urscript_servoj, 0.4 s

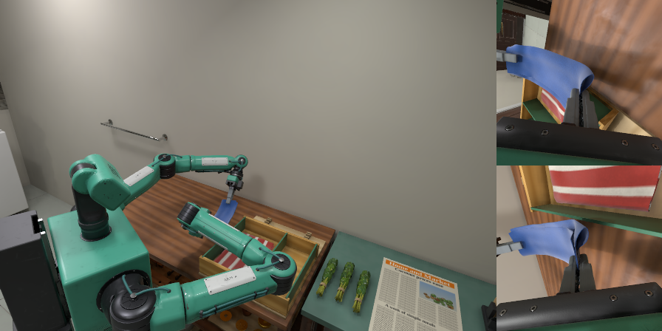R joints 89 16 -81 126 -128 87 -14, 475 88 163, 56 37 -74, -62 -40 -67, 3. L joints 100 27 -105 52 -41 110 -29, 668 215 164, -56 -36 -75, 63 40 -67, 3. Torso joints 537. Base. Camera -29 -780 912, 57 71 -41, 79 -61 5
servoj([1.5462, 0.2750, -1.4205, 2.1999, -2.2265, 1.5198, -0.2502]) # right
rq_move(248) # right
servoj([1.7452, 0.4774, -1.8292, 0.9053, -0.7150, 1.9124, -0.4974]) # left
rq_move(249) # left
set_torso([0.537])
set_base([0.000, 0.000, 0.0000])

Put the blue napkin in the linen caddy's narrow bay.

servoj([1.5469, 0.2729, -1.4202, 2.2004, -2.2259, 1.5224, -0.2476]) # right
rq_move(251) # right
servoj([1.7463, 0.4805, -1.8286, 0.9088, -0.7147, 1.9112, -0.4978]) # left
rq_move(251) # left
set_base([0.046, -0.101, -0.0904])
